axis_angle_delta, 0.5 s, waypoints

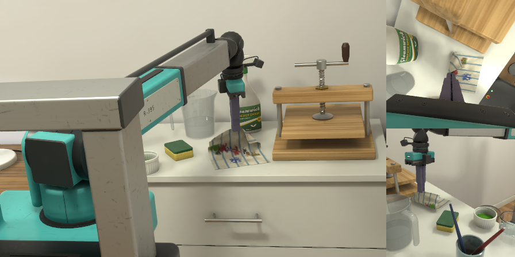R 829 -205 907, 9 3 -100, -95 -31 -9, 2. Camera -1041 -493 1565, 92 21 -33, 19 -98 -9

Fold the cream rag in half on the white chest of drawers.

position: -3.8 -1.3 -0.5; rotation: 0.30 -0.95 0.07 7.2; gripper: 0.0
